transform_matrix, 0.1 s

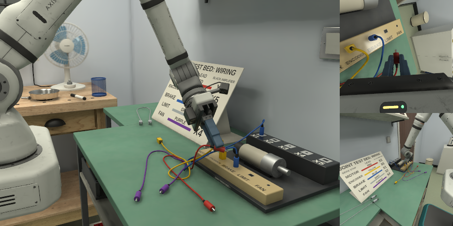R 530 -149 113, 3 -73 -68, -25 -66 71, 13. Base. Camera 124 -710 372, 43 87 -26, 90 -44 1
matrix: 0.967 -0.255 0.026 0.530 -0.155 -0.661 -0.734 -0.149 0.204 0.706 -0.679 0.113; gripper: 0.013
base: 0.000 0.000 0.000

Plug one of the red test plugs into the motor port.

matrix: 0.994 0.109 0.001 0.543 0.072 -0.653 -0.754 -0.124 -0.081 0.749 -0.657 0.122; gripper: 0.000
